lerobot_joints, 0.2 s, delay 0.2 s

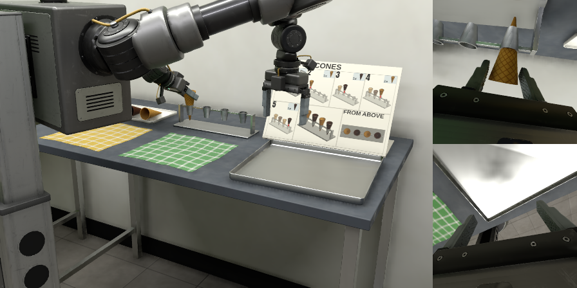R joints 119 45 -122 108 -74 16 150, 501 -350 1033, 0 0 -100, 0 -100 0, 110. L joints 83 38 -99 105 -43 -56 -45, 678 226 968, 82 0 -57, 0 100 0, 55. Torso joints 756. Base. Camera -501 -1083 1369, 67 67 -32, 70 -71 0
{"right_j1.pos": 119.5, "right_j2.pos": 44.8, "right_j3.pos": -121.6, "right_j4.pos": 108.0, "right_j5.pos": -74.2, "right_j6.pos": 16.4, "right_j7.pos": 149.7, "right_grip.pos": 100, "left_j1.pos": 83.3, "left_j2.pos": 38.1, "left_j3.pos": -98.7, "left_j4.pos": 104.9, "left_j5.pos": -43.5, "left_j6.pos": -55.8, "left_j7.pos": -44.8, "left_grip.pos": 50, "t1.pos": 755.7, "forward.pos": 0.0, "left.pos": 0.0, "turn_left.pos": 0.0}

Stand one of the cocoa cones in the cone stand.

{"right_j1.pos": 119.4, "right_j2.pos": 44.9, "right_j3.pos": -121.6, "right_j4.pos": 107.9, "right_j5.pos": -74.2, "right_j6.pos": 16.4, "right_j7.pos": 149.6, "right_grip.pos": 100, "left_j1.pos": 92.6, "left_j2.pos": 36.5, "left_j3.pos": -93.7, "left_j4.pos": 111.7, "left_j5.pos": -73.2, "left_j6.pos": -42.6, "left_j7.pos": -17.8, "left_grip.pos": 50, "t1.pos": 756.3, "forward.pos": 0.0, "left.pos": 0.0, "turn_left.pos": 0.0}
